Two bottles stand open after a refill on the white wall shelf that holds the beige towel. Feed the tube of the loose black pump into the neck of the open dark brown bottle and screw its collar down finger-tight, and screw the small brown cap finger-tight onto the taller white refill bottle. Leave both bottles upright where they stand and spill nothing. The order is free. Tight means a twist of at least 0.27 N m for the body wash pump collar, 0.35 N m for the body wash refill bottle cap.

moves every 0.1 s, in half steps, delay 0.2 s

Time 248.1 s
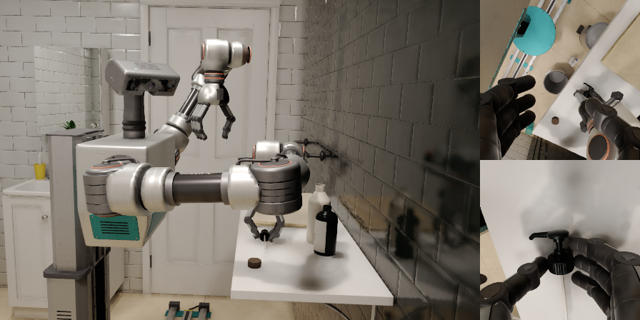C508 R520594532500600500600500492026t500478645i523519646m500523647r477520646e519540449 L481524550500600500590500544057t500538645i523464646m500464646r477464646e476472633

Rt500499500i500501500m500501500r500501500
Rt500498500i500502500m500502500r500503500
Rt500497500i500504500m500503500r500504500
Rt500494500i500507500m500506500r500506500
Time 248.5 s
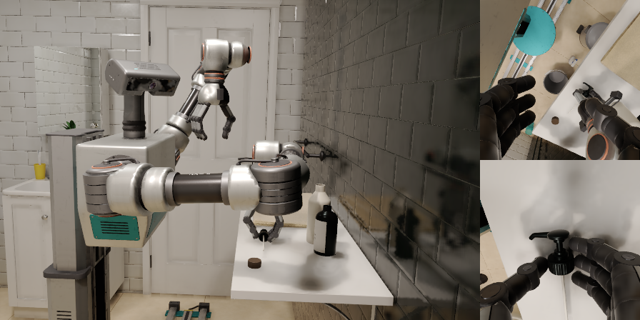C508 R520594532500600500600500492028t500478645i523519646m500524647r477520646e519540449 L481524550500600500590500544057t500538645i523464646m500464646r477464646e476472633

Rt500489500i500512500m500511500r500511500
Rt500487500i500514501m500511500r500512501
Rm500507499r500510500
Ri500506500m500503500
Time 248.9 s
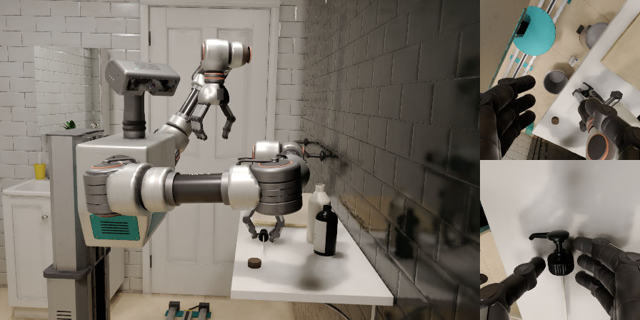C508 R520594532500600500600500492039t500473645i523525646m500529647r477526646e519540449 L481524550500600500590500544057t500538645i523464646m500464646r477464646e476472633

hold
R500498500
R500488500
R500478500
